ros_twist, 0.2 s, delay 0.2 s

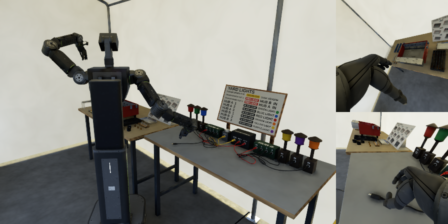R 52 -508 877, 6 48 -87, 99 -10 1, 15, tips 14 20 91, 14 59 92, 6 37 62, -9 34 55, -18 33 50. L 479 304 1461, 0 0 -100, -100 0 0, 81, tips 13 10 103, 18 -89 104, 3 -90 105, -11 -90 102, -24 -88 86. Base. Camera -1594 -352 1570, 96 -4 -28, -4 -100 0

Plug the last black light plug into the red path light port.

right_twist: {linear: {x: -0.019, y: 0.000, z: -0.020}, angular: {x: 0.00, y: -0.02, z: 0.13}}
right_gripper: {position: 0.015}
right_thumb: {thumb_x: 0.000, thumb_y: 0.000, thumb_z: 0.000}
right_index: {index_x: 0.000, index_y: 0.000, index_z: 0.000}
right_middle: {middle_x: 0.000, middle_y: 0.000, middle_z: 0.000}
right_ring: {ring_x: 0.000, ring_y: 0.000, ring_z: 0.000}
right_little: {little_x: 0.000, little_y: 0.000, little_z: 0.000}
left_twist: {linear: {x: 0.000, y: -0.002, z: 0.000}, angular: {x: 0.00, y: 0.00, z: 0.00}}
left_gripper: {position: 0.081}
left_thumb: {thumb_x: 0.000, thumb_y: 0.000, thumb_z: 0.000}
left_index: {index_x: 0.000, index_y: 0.000, index_z: 0.000}
left_middle: {middle_x: 0.000, middle_y: 0.000, middle_z: 0.000}
left_ring: {ring_x: 0.000, ring_y: 0.000, ring_z: 0.000}
left_little: {little_x: 0.000, little_y: 0.000, little_z: 0.000}
cmd_vel: {linear: {x: 0.000, y: 0.000}, angular: {z: 0.00}}
